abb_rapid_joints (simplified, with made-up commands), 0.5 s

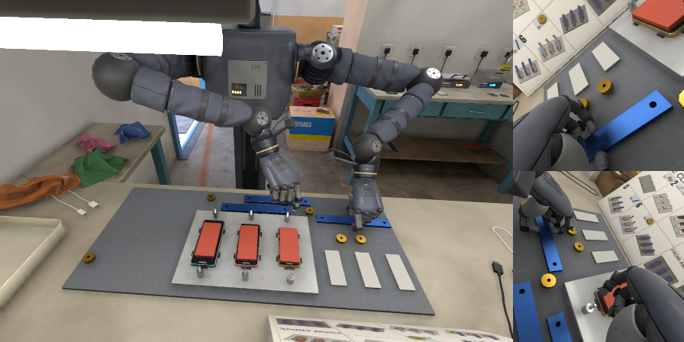R joints 97 7 -111 112 49 -58 83, 417 119 81, 0 0 -100, 77 64 0, 46, tips 16 5 122, 15 88 124, 7 44 74, -10 40 66, -21 39 60. L joints 46 83 -78 128 29 -48 67, 420 325 3, 0 0 -100, -100 4 0, 13, tips 17 -27 106, 17 -66 107, 7 -45 63, -10 -43 56, -22 -42 51. Torso joints 656. Base. Camera 899 58 533, -80 -2 -60, -4 100 2
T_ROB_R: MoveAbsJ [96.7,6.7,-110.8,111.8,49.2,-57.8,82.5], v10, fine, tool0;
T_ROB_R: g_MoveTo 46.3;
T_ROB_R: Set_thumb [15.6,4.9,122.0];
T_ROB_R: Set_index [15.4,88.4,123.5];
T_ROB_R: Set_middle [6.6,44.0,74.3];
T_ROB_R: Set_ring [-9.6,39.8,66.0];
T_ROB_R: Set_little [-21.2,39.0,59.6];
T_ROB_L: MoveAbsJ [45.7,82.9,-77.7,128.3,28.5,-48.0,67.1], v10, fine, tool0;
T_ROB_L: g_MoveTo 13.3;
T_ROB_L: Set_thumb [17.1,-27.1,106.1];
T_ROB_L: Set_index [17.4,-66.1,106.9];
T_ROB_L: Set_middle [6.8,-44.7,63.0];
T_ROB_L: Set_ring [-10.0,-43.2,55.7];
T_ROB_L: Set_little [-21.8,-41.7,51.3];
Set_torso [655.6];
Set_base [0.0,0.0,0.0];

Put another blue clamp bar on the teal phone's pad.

T_ROB_R: MoveAbsJ [77.0,-6.2,-104.0,116.2,41.5,-104.9,121.0], v200, fine, tool0;
T_ROB_R: Set_thumb [15.5,5.5,122.0];
T_ROB_R: Set_index [15.4,88.3,123.5];
T_ROB_R: Set_middle [6.6,44.0,73.6];
T_ROB_R: Set_little [-20.7,39.0,59.1];
T_ROB_L: MoveAbsJ [44.5,82.7,-76.6,128.1,28.5,-48.2,66.9], v10, fine, tool0;
T_ROB_L: g_MoveTo 0.0;
T_ROB_L: Set_thumb [18.0,-34.4,103.5];
T_ROB_L: Set_index [18.5,-57.8,103.6];
T_ROB_L: Set_middle [6.8,-44.8,63.1];
T_ROB_L: Set_ring [-10.1,-43.5,55.4];
T_ROB_L: Set_little [-21.3,-41.4,51.5];
Set_torso [654.5];
